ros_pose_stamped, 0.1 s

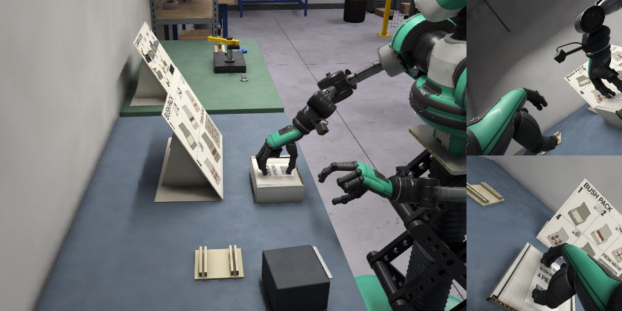R 505 4 69, 7 0 -100, 100 -1 7, 52, tips 15 13 124, 24 80 125, 7 80 125, -10 40 67, -21 39 59. L 409 207 127, 86 -14 -50, -49 7 -87, 60, tips 15 -9 124, 24 -84 125, 6 -84 125, -10 -40 66, -22 -39 60. Base. Camera 712 1135 717, -6 -88 -47, -100 8 -1
right_pose: {position: {x: 0.5049, y: 0.0040, z: 0.0694}, orientation: {x: 0.711, y: 0.702, z: 0.025, w: 0.023}}
right_gripper: {position: 0.0523}
right_thumb: {thumb_x: 0.0146, thumb_y: 0.0127, thumb_z: 0.1241}
right_index: {index_x: 0.0239, index_y: 0.0802, index_z: 0.1254}
right_middle: {middle_x: 0.0067, middle_y: 0.0798, middle_z: 0.1251}
right_ring: {ring_x: -0.0098, ring_y: 0.0401, ring_z: 0.0665}
right_little: {little_x: -0.0215, little_y: 0.0391, little_z: 0.0594}
left_pose: {position: {x: 0.4088, y: 0.2067, z: 0.1266}, orientation: {x: -0.563, y: 0.657, z: -0.382, w: 0.324}}
left_gripper: {position: 0.0598}
left_thumb: {thumb_x: 0.0148, thumb_y: -0.0092, thumb_z: 0.1242}
left_index: {index_x: 0.0235, index_y: -0.0840, index_z: 0.1251}
left_middle: {middle_x: 0.0062, middle_y: -0.0840, middle_z: 0.1255}
left_ring: {ring_x: -0.0096, ring_y: -0.0403, ring_z: 0.0658}
left_little: {little_x: -0.0215, little_y: -0.0389, little_z: 0.0595}
base: {forward: 0.0000, left: 0.0000, turn_left: 0.000}

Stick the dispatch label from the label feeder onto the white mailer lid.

right_pose: {position: {x: 0.5059, y: -0.0039, z: 0.0761}, orientation: {x: 0.712, y: 0.702, z: 0.025, w: 0.024}}
right_gripper: {position: 0.0519}
right_thumb: {thumb_x: 0.0149, thumb_y: 0.0127, thumb_z: 0.1242}
right_index: {index_x: 0.0239, index_y: 0.0804, index_z: 0.1254}
right_middle: {middle_x: 0.0067, middle_y: 0.0799, middle_z: 0.1250}
right_ring: {ring_x: -0.0101, ring_y: 0.0402, ring_z: 0.0669}
right_little: {little_x: -0.0213, little_y: 0.0392, little_z: 0.0594}
left_pose: {position: {x: 0.4095, y: 0.2067, z: 0.1262}, orientation: {x: -0.563, y: 0.658, z: -0.382, w: 0.324}}
left_gripper: {position: 0.0596}
left_thumb: {thumb_x: 0.0149, thumb_y: -0.0090, thumb_z: 0.1242}
left_index: {index_x: 0.0235, index_y: -0.0842, index_z: 0.1251}
left_middle: {middle_x: 0.0062, middle_y: -0.0842, middle_z: 0.1255}
left_ring: {ring_x: -0.0096, ring_y: -0.0403, ring_z: 0.0659}
left_little: {little_x: -0.0214, little_y: -0.0389, little_z: 0.0596}
base: {forward: 0.0002, left: 0.0000, turn_left: 0.000}
